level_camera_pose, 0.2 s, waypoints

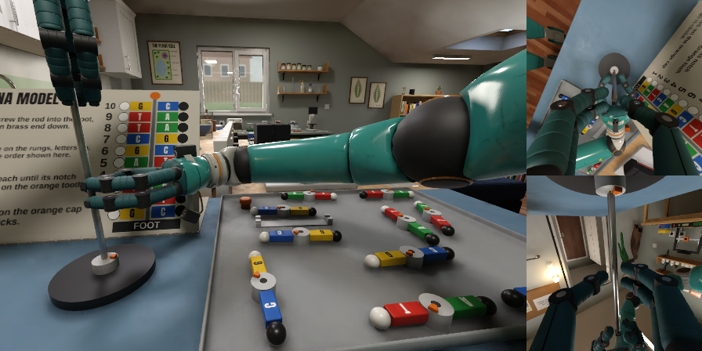R -209 92 279, -75 -1 -66, 66 0 -75, 16, tips 0 -17 145, 12 17 147, -12 16 147. L -208 -25 277, 0 100 0, -61 0 79, 15, tips 0 16 145, 12 -16 146, -12 -15 146. Base. Head -24 15. Camera 218, 0 26 97, 100 0 0
R448523320425499434566500425016t500500500i500500500m500500500 L448494319500600500439500579015t500500500i500500500m500500500 B500500500 E500500

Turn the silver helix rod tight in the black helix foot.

R448523320425499434566500425017m500501500 L447494320499600500408499540015i500499500
